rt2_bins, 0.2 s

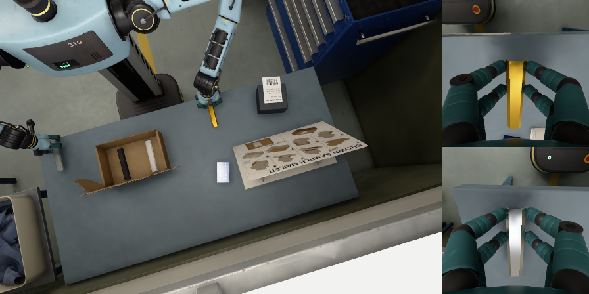R 265 -327 35, 0 0 -100, -3 100 0, 22, tips 18 -18 131, 19 20 131, -19 19 131, -19 -19 131. L 271 366 62, 0 0 -100, 3 100 0, 21, tips 18 19 130, 19 -18 131, -19 -19 131, -19 19 131. Base. Camera 601 321 1110, -12 4 -99, 28 96 0

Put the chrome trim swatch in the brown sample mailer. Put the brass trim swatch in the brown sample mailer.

0 128 128 128 128 128 128 239 128 128 128 128 128 128 128 128 128 128 128 128 139 99 144 128 127 129 240 128 128 128 128 128 128 128 128 128 128 128 128 128 128 128
